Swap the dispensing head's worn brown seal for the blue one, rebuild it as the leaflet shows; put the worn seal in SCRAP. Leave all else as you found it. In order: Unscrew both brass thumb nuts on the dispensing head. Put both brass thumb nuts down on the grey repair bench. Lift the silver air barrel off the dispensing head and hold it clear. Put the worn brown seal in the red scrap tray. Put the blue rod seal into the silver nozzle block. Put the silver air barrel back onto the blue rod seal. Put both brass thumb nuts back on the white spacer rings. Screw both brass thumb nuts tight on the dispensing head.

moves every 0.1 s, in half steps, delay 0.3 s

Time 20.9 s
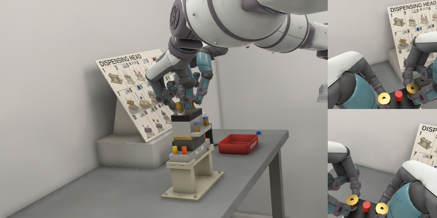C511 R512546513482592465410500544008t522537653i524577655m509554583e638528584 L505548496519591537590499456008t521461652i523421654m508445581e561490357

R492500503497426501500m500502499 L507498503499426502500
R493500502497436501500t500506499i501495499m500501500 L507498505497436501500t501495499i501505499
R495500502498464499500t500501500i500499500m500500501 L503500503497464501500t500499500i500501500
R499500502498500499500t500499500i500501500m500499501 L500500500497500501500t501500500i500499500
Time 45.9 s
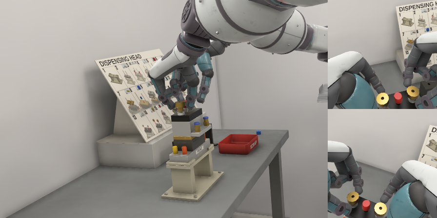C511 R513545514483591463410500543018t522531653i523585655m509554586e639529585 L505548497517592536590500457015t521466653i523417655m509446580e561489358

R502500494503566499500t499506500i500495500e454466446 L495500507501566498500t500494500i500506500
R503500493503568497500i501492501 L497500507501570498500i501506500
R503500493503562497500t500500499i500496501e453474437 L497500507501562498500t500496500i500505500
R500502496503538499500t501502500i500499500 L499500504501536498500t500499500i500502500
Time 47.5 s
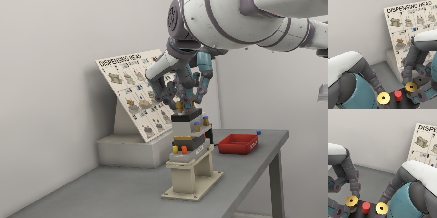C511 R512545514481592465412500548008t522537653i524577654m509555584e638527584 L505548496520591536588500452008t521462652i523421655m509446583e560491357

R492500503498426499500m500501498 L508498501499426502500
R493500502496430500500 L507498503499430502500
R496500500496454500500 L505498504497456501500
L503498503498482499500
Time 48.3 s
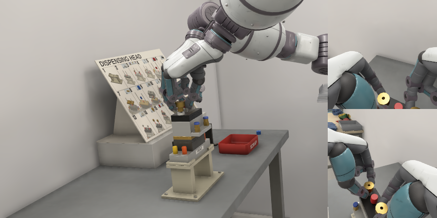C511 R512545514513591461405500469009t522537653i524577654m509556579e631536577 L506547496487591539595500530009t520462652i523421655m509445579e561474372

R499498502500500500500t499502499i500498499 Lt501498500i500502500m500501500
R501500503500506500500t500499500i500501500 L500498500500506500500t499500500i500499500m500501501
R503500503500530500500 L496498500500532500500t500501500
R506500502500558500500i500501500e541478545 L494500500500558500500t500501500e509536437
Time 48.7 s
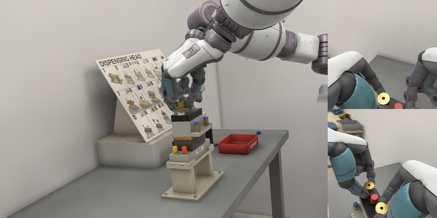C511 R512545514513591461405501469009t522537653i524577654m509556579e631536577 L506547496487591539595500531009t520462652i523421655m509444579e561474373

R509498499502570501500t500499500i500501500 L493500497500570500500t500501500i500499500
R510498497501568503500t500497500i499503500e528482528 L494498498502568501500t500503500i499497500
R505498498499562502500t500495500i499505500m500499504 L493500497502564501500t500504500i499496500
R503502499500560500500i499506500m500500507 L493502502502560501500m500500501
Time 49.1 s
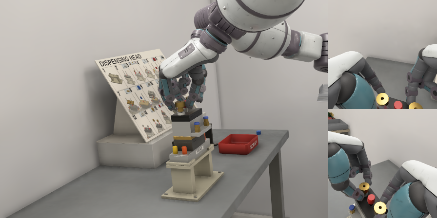C511 R512545514505591459400501491011t522536653i523579654m509556579e635534581 L505548497496592540600500510011t520464653i523420655m509445579e562478367

R504500500503558499500i499503500m500500507 L492500503502560501500t501502500i500498500m500501505
R506500496503558499500i500501500m500500508 L492498503502558501500m500501508e479556492
R504498495503558499500t499500500 L493498502501558498500t501501501m500501509
R503502493503558499500m499499506e472466468 L493502502501558498500m499500509
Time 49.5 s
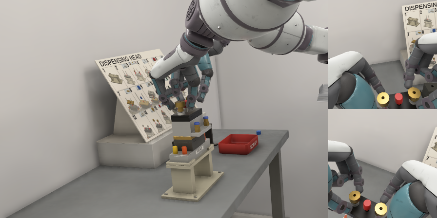C511 R512545514485591462407500537018t522531653i523584655m509555582e639530585 L505548497514592537593500464016t520467653i523416655m509445580e561487358

R502502494503562499500t499504500i500497500e464468459 L494500504503562499500t501497500i500504500
R505500493503566499500t500508500i501493500 L498502506503568499500t501494500i501508500
R505500493503570499500t500510500i501490500e446472433 L497500507501570498500i500505500
R500500494503556499500t501501499i500499499m500501500e456472441 L497500507501556498500t500496500i500504500
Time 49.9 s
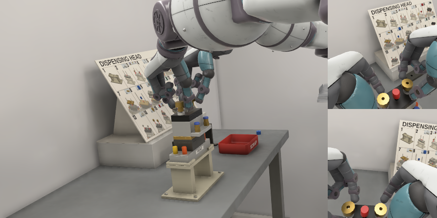C511 R513545514471591471430501572019t521531653i523586655m509554591e635524581 L504547497528592528570500429018t521468653i523415655m509446590e557496359

Rt502504499i500499499m500500497 L500500504501528498500t500500499
R499502502501492496500t502507497i500496498m501499496 L500500500501492498500t500495498i501507498m500500497
R500500504501458496500i501495499m500500496 L503500497500456500500t501492498i502511497m500501496
R500500506501438498500t501510498i501494499m500500496 L505500493500436500500t501490498
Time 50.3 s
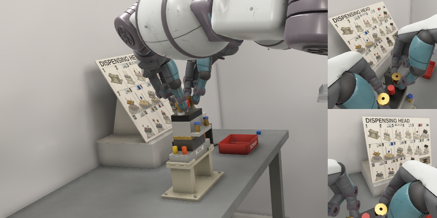C511 R513545513460591487469500595010t520536654i523578655m508554593e627519570 L504547497538592513531500405011t522464653i523420655m508446593e550501370

R499500508498432499500m500500496e546524558 L507498494500432500500m500500496e537474441
R497500507498434499500m500500496e543526550 L507498494500436500500i501510497m500500496e532474456
R495500507498436499500i501493498m500500496e536528541 L506498496502438501500m501500496e528466470
R495500507497438501500m500500496e530532533 L507498498502440501500m500500496
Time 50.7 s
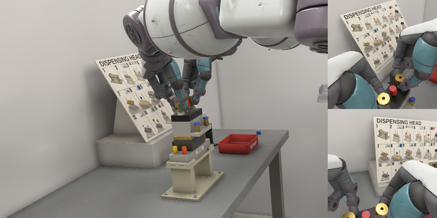C511 R513545513466592480449500586009t522537652i524577654m508554588e630521575 L504548497535591521552500415008t521463653i524421655m508446590e553499364

R495500507496440500500m500500496e521532523 L507498498500442500500
R495502507496440500500 L507500498499442502500m500500496
R494502504496438499500m500501498 L509500499499438502500e507468515
R492500503498434499500 L509500499500432500500m500499497e498474529
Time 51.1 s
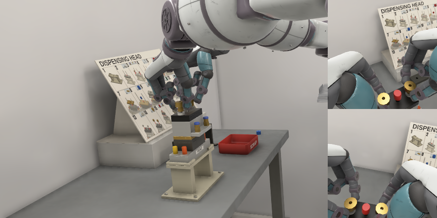C511 R513545514479592467416500554008t522537653i524577654m509554583e637526584 L505547497522591535584500446008t521462653i523421655m509446585e559493357

R490502503497428501500 L508500501500428500500e494460549
R493500502496426500500 L507498503499426502500
R493500502496434500500t499506499i500495499 L507498505497436501500t501495499i501507499
R496500500497462501500t500501500i500499500 L505498504497462501500t500499500i500502500
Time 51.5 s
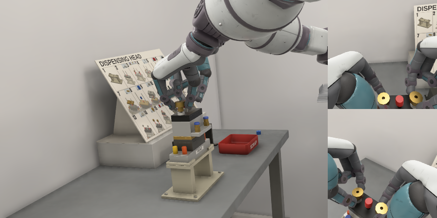C511 R512545514496592461401501513009t522537653i524577654m509555580e638532584 L505548496505591541599500488008t521462653i523421655m509446581e561485360

R498500499500496500500t500499500i501500500 L502500501497496501500t501500500i500499500
R504500501500536500500i500501500 L496500499499536502500t501501500m500500501
R506500502500564500500t500499500 L494500500500564500500e508542434
R508500501500572500500t500499500i500501500 L492500499500572500500t500501500i500500499
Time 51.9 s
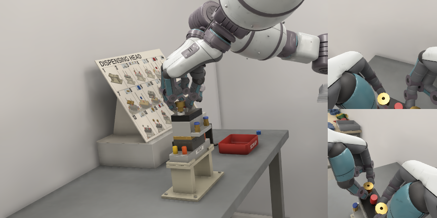C511 R512545514512591461404500471010t522537653i524578654m509555580e631536577 L506547496488591539596500529009t520463653i523421655m509445580e561476372

R508500497502566501500t500497500i500503500e522480521 L494498500500568500500t500504500i499496500
R505500498502560501500 L492498499502562501500
R503500497500558500500 L491498501503560499500
R505500498500560500500t499498500i499502500m500499505 L493500502503560499500t501502500m500501505e486550486
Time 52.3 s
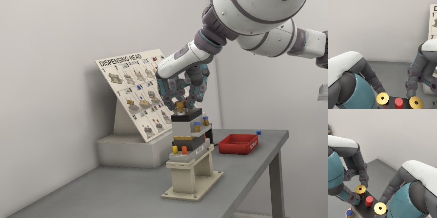C511 R512545514498591459400501508012t523535653i524579654m509555580e637533584 L505548497502592540600500493011t521464653i523419655m509445581e562482362

R506502496502560501500i499502500m500499508 L494500504503560499500i500499500m500500507e478556496
R504500495503560499500i499502500m500499509 L493500502502558501500m500499506
R503498493503560499500t499503500m500500509e465464461 L492500503502560501500t500498500i500503500m500500508
R503502493503564499500t499506500i500497501e458466452 L496500505501564498500t500495500i501506500
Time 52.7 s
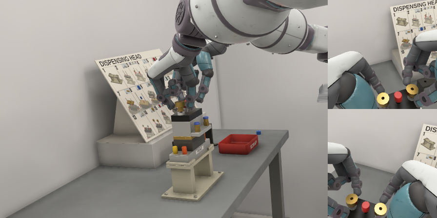C511 R513545514480591464413501549016t522533653i524582654m509555581e638529585 L505547497520592534587500450017t521468653i523416655m509446582e560491357

R503500493503568499500t500505500i501493501m500501503e449466438 L497500507501568498500t500491500
R503502493503568497500t501500500i500496500e447470431 L497500507501568498500t500496500i501505500
R500500496503544497500t501499500i500496500 L498500506501546498500t500497500i500501500
R499502497501514496500t501505499i500497499m500500499 L499500504501514498500t500499499i501505498m500500499
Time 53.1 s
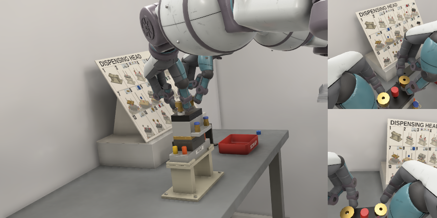C511 R513545514466591476443500582014t521534653i523584655m509554592e633523578 L504547497532592523557500418014t522466653i523418655m509446592e554499362

R500502504501478496500t501509498i501494498m500500497 L503500499501476498500t500494498i501508498m500500497
R500498504501448498500t501512497i501491497m500499496 L504498495501446498500t500491497i501511497m500501496
R500498506500434500500m500500496e548524561 L505498493500434500500i501509498m500500496
R499500508498432499500i501492498m500500496 L507498494500434500500t501491498m500500496
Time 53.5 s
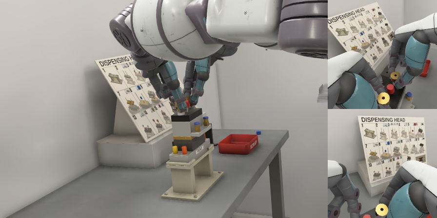C511 R513545513461591488471501596012t521534653i523578655m509554593e626519569 L504547497538592512529500404009t522463653i524420655m509446593e549502370

R497500507497436501500m500500496e542526548 L506498496502438501500m500500496
R495498507497438501500m500500496 L506498496502440501500i501510497m500500496e527466474
R496498505497440501500t499510498m500500496 L506498496499440502500t503492498m500500496
R495500507496438500500 L507500498499440502500
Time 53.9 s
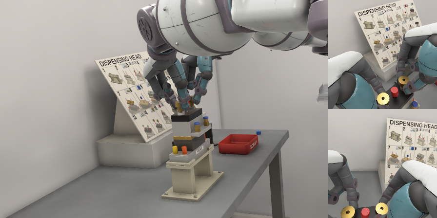C511 R513545513470592474435500576009t523537653i524577654m509554588e633523579 L504547497531591526565500424007t520462652i524422655m509446588e556498360

R496500505496438500500m500500496 L507500498500438500500m500500496e511462511
R494500504498434499500 L507500498498434499500
R492500503498430499500 L507500498497430501500e501452543
R492500503496426500500m500501498 L508498501499428502500m500498498
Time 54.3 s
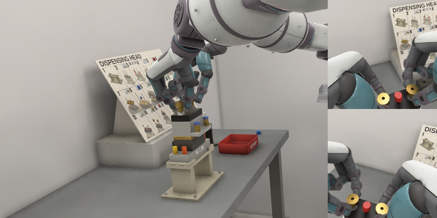C511 R512545514484592464409500541009t522537653i524577654m509554583e638528585 L505547497517591537591500459007t521462652i523422655m509446583e561489357

R493500502496426500500t499508498m500501499 L507498503499426502500i501508498m500499499
R494500500497448501500t500503499i501496499 L506498502497446501500t501497499i501504499
R497500501t500499500i500501500m500499501 Lt501500500i500499500m500501501
R501500503500518500500e515492516 L498500499498518499500t501501500m500501501
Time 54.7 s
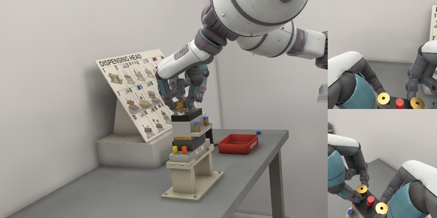C511 R512545514504592460400501492008t522537653i524577654m509555579e635535581 L505547496497591542600500507008t521462652i523422654m509445579e561481364

R506500502501552498500t499500500 L494500498498552499500i500499500e506532445
R508498501500570500500t499499500i499501500 L493500497500570500500t500501500
R509500499501570503500t500498500i500502500e531486531 L494498498500572500500t500502500i500498500
R507500498501564503500t500495500i499506500m500500502 L494500500500566500500t499504500i499497500
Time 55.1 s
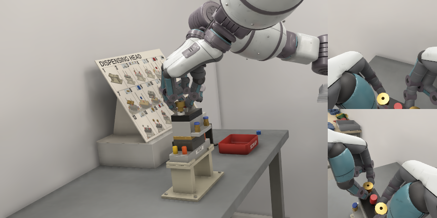C511 R512545514510591461403501476011t523535653i524578655m509554580e632536578 L506547497490591540597500525010t521463652i523420655m509446580e561475371

R505500498500560500500i499506500 L493500502502562501500i499497499
R505500498500558500500i499504500m500500507 L492500503502560501500t500502500m500500501
R503500497503558499500m500500508 L493498502502558501500t500501500i500498500m500501506e479558492
R504500495503558499500m500500508 L493500502503558499500t500501501m500500507
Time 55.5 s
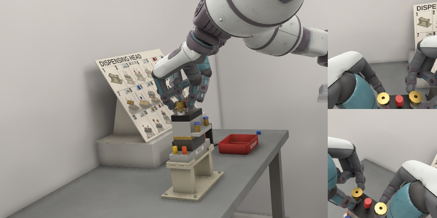C511 R512545514490591461403500524014t522533653i523581655m509554580e639532585 L505547496510592538597500476013t522465653i523418655m509446580e562484359

R504500495503558499500m500500506e473466470 L493502502503558499500t500502501m500500508
R505500493503560499500t499504500i500497500 L493500506503560499500t500498500i500501500m500499508
R505500493503566499500t500508500i501494500 L495500507501566498500t500494500i500505500
R503500493503570499500i501491500e449466436 L497498507501570498500i501508500
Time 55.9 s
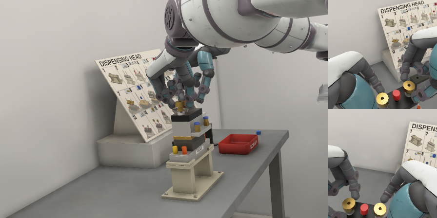C511 R513545514475591468422500562019t522531653i522585655m509554589e637527583 L505547497524592531578500438017t521468653i523415654m509447585e558494358

R501500492503560497500t500499500i500495500 L498500506501560498500t500496500i500504500
R500500496503532497500t501502500i500500499 L499502504501534498500t500499500i500501500
R498502499501500496500t501506499i500498499m500500499 L500502500501500498500t500497499i500502499m500500499
R499500504501464498500t501511497i501493498m500500496 L503500497500464500500t501493498i501507498m500500496
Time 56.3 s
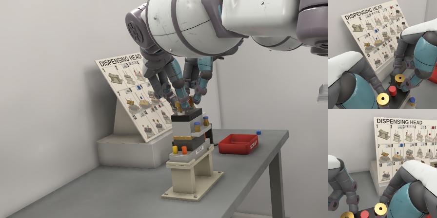C511 R513545514462591482458501591012t521535654i523580655m509554592e629521574 L504547497536592517542500409011t521464653i523419655m509446593e552501366

R500500506501440498500t501512497i501491498 L506496496500440500500t501491498i501509498
R499500508498432499500m500500496e546526558 L507496494500434500500m500500496
R499500508498434499500m500500496e545524551 L506498496502436501500t501492498i501509498m500500496e534470455
R497500507497438501500m500500496e538526542 L506498496502438501500t502491498i501510498m500500496
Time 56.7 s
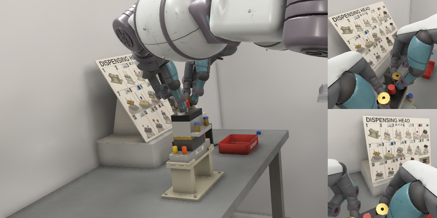C511 R513545513463592484461500592009t521536653i523578654m509554591e627520572 L504548497537591516539500408008t521462653i523421654m509445591e551501367

R497500507497438501500m500500496e530530533 L508498497502440501500m500500496e529456481
R497500507496440500500m500500496e523530524 L507498498499440502500m500500496e523454496
R495500507496440499500 L507498498499440502500
R493500506498440499500m500500497 L507498498498440499500i502510497m500500496e507468515
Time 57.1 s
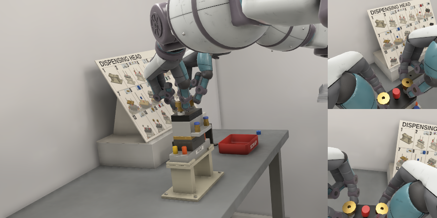C511 R513545513474592470424500565009t522537653i524577654m509554585e636525582 L504548496527591531576500435007t520461653i523421655m509445586e558495358

R494500504497434501500 L506500500498436499500e496476526
R492500503496428500500m500501498 L508498501499430502500
R492500503496426499500 L507498503499426502500t503491498i501510497m500499498
R493500502497430501500 L507498503499430502500
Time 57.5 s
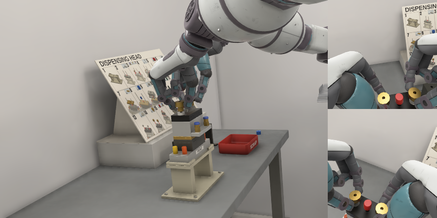C511 R512545514490592462404501527009t522537653i524577654m509554581e638531584 L505547496511591540596500473007t520461653i523421655m509445581e562487358

R496500500497454501500 L505498504497454501500
hold
R499500502 L500498500
hold
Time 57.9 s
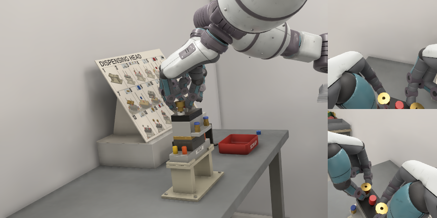C511 R512545514510592461403501477009t522537653i524577654m509555579e632536578 L506547496490591541597500523008t521461653i524422655m509444578e561477369

Rt498510498i501491498m500501499
hold
hold
hold
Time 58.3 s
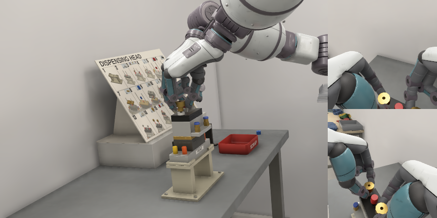C511 R512545514513591461405500469009t522537653i524577654m509555579e630537576 L506547496487591539595500531008t521461653i523422655m509444578e561475373

hold
Rt500505499i501495499 L500498500t501495499i500505499
R499500502500506500500t500499500i500499500 L498496499500506500500t501500500i500501500
R503500503500532500500i500501500 L496496500500532500500t500501500i500499500
R505502504500560500500e542480546 L494498500500560500500e506544434
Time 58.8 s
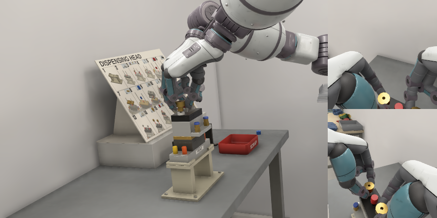C511 R512545514513591461405500469009t521537653i523577655m509556578e630537576 L506547496487591539595500531008t521461653i523422655m509444578e561475373

R508502501502572501500t499500500i500501500e541476543 L493500497500572500500t500501500i500499500
R510498497502568501500t500499500i500502500e528482528 L494500498502570501500i500499500
R506500496500564500500t500495500i499505500m500500501 L492500499503566499500t500505500i499496500m500500501
R504500500500562500500i499507500m500499506 L491500501503562499500t500506500i499494500m500501507
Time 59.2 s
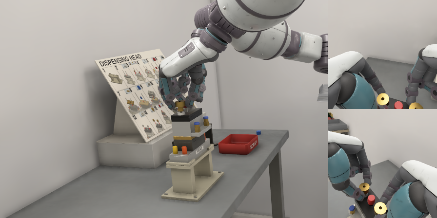C511 R512545514504591459400501492012t522535654i523578655m509556578e635535581 L505547497496592540600500509011t521463653i523420655m509444578e561479366

R505498498502560501500i499505500m500500507 L493500502502560501500
R506500496502560501500i500502500m499500507 L495500502502560501500t500502500i500499500m500500507e480550497
R505500493503560499500m499500507 L495500502503560499500m499500507
R502500494503560499500t500504500i500498500m500499507 L492502503501560498500t500497500i500503500m499500508
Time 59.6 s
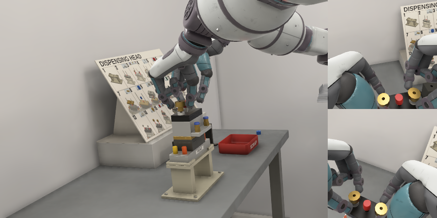C511 R512545514485591462408501539018t521532654i523584655m509556580e638531585 L505547496515592537592500462017t521467653i523416655m509445580e561489358

R502500494503562499500t500507500i500495500e461466455 L494502504501564498500t500494500i500505500
R503500493503566499500i501492500 L497502507501568498500i501506500
R503500493503568497500t500501500i500495500 L499502508501568498500t500495500i501506500
R500500494503548497500t501503499i500499500e460480446 L498500506503548499500t500499499i500503499
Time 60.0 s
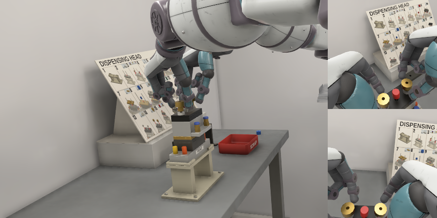C511 R513545514470591472433500574019t521531654i523586655m508555590e634526580 L504547496529592527568500427018t521469653i523415655m508446590e556497359

Rt502507498i500498499m500500499 Lt501496499i501506499m500500498
R501500503501484498500t502512498i501493498m500500496 L503500499500484500500t501492498i501508498m500501496
R500500504501452498500t502514497i501490497 L506500496498452499500t501491498i501510497
R499500508499436497500m500500496e546518558 L507500494500436500500t501490498i501510497m500500496e533484440
